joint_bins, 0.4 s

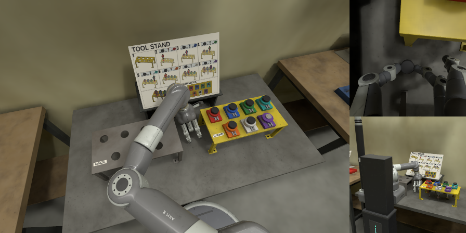R joints -49 100 -91 93 59 100 105, 648 -46 45, -1 -23 -97, -100 -2 2, 32, tips 0 -30 175, 30 95 176, 0 26 177, -30 96 176. Torso joints 750. Base. Camera 222 151 839, 52 -14 -84, -27 -96 0

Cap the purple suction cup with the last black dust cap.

123 117 126 139 115 131 120 29 128 128 128 128 128 128 128 128 128 128 128 128 128 128 128 128
